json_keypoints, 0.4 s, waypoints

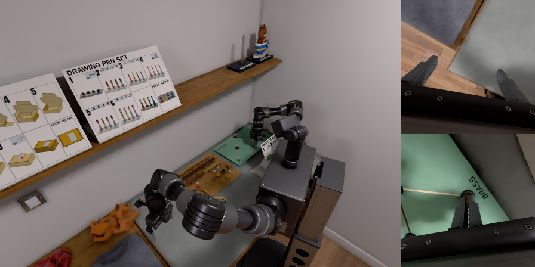R 357 -569 47, 0 0 -100, -74 67 1, 4. L 446 448 310, 0 0 -100, 0 -100 0, 110. Base. Camera 7 826 1201, 42 -69 -59, -87 -49 -4
{"right": {"points": [357.2, -569.4, 166.7, 365.6, -577.1, 46.6, 347.6, -561.0, 46.7]}, "left": {"points": [446.5, 448.2, 430.1, 446.4, 383.1, 310.2, 446.4, 513.1, 310.1]}, "base": [0.0, 0.0, 0.000]}

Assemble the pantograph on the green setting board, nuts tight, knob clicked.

{"right": {"points": [357.2, -569.3, 166.4, 371.7, -582.4, 46.3, 341.8, -555.6, 46.5]}, "left": {"points": [446.5, 448.5, 430.1, 446.6, 383.4, 310.1, 446.6, 513.4, 310.1]}, "base": [-0.1, 0.0, 0.000]}
